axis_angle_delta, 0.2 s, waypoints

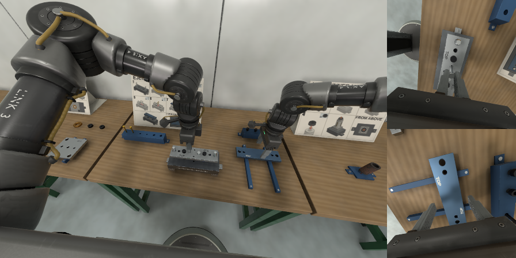R 519 -283 72, 0 0 -100, 100 -5 0, 76. L 450 51 152, 0 0 -100, 100 -5 0, 13. Base. Camera 131 7 579, 69 6 -72, 9 -100 0

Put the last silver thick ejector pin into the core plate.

right position: 0.0 0.0 0.0
left position: 0.0 0.0 -0.7; rotation: -0.62 -0.71 0.33 0.1; gripper: 1.1
